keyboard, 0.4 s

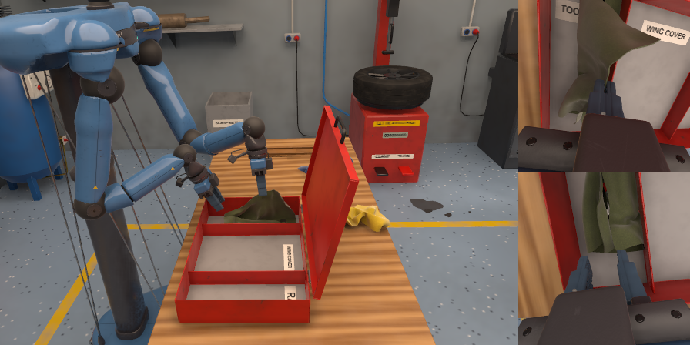R -170 732 1204, 42 90 11, -3 13 -99, 34. L -14 680 1186, 9 97 -21, -3 -21 -98, 2. Base. Camera 834, -2 45 89, 100 4 0

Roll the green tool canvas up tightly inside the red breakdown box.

R> d9 f9 w3 k3 l5 L> x1
